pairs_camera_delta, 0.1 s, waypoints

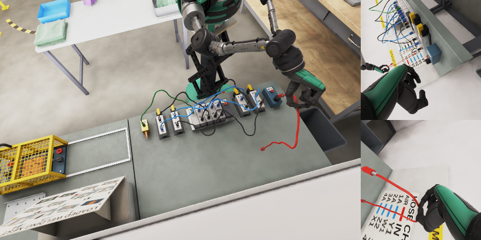R 382 -34 557, 0 91 41, 99 6 -13, 0, tips 17 38 108, 19 53 109, 7 46 62, -10 43 56, -22 42 51. L 659 -326 1068, 62 76 -18, 78 -59 22, 10, tips 18 -29 107, 17 -65 108, 6 -44 74, -10 -40 66, -21 -39 59. Base. Camera 992, -9 -45 -89

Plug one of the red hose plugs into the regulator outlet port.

R: position x=+15 y=-5 z=+1 thumb thumb_x=+1 thumb_y=+10 thumb_z=-6 index index_x=+2 index_y=-9 index_z=-6 middle middle_x=+0 middle_y=+0 middle_z=+0 ring ring_x=+0 ring_y=+0 ring_z=+0 little little_x=+0 little_y=+0 little_z=+0 | L: position x=-4 y=+2 z=-1 rotation rx=+0.1 ry=-0.4 rz=-0.3 grip=+5 thumb thumb_x=-1 thumb_y=+5 thumb_z=+1 index index_x=-1 index_y=-4 index_z=+0 middle middle_x=+0 middle_y=+0 middle_z=-1 ring ring_x=+0 ring_y=+0 ring_z=+0 little little_x=+0 little_y=+0 little_z=-1 | base forward=+0 left=+0 turn_left=+0.0
